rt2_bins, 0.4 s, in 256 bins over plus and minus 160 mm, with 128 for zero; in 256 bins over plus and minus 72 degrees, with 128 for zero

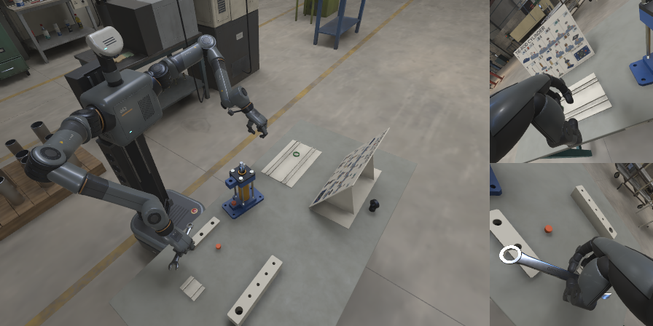R 577 -350 870, -23 -8 -97, 97 8 -24, 4, tips 17 30 109, 25 55 109, 6 45 63, -14 43 56. L 582 292 966, 1 0 -100, -100 0 -1, 16, tips 17 -24 107, 26 -69 109, 6 -44 75, -13 -41 66. Base. Camera 1093 -656 1839, -38 60 -70, 87 49 -6

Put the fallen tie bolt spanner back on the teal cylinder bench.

0 128 128 128 128 128 128 255 128 128 128 128 128 128 128 128 128 128 128 128 128 128 128 128 128 128 210 128 128 128 128 128 128 128 128 128 128 128 128 225 130 132
